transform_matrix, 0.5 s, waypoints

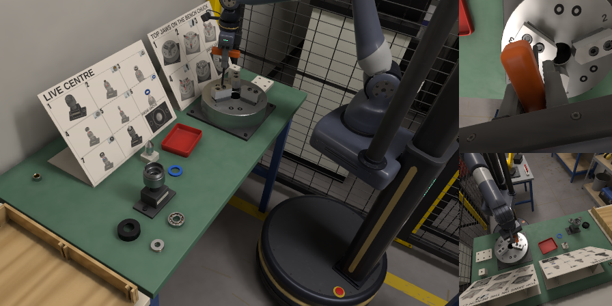R 497 275 227, 0 0 -100, 61 -79 0, 20. Base. Camera -291 1123 863, 47 -57 -67, -70 -71 11
matrix: 0.790 0.613 -0.003 0.497 0.613 -0.790 -0.002 0.275 -0.003 0.000 -1.000 0.227; gripper: 0.020
base: 0.000 0.000 0.000

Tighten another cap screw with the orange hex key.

matrix: -0.239 0.971 -0.001 0.495 0.971 0.239 -0.005 0.269 -0.004 -0.002 -1.000 0.227; gripper: 0.000
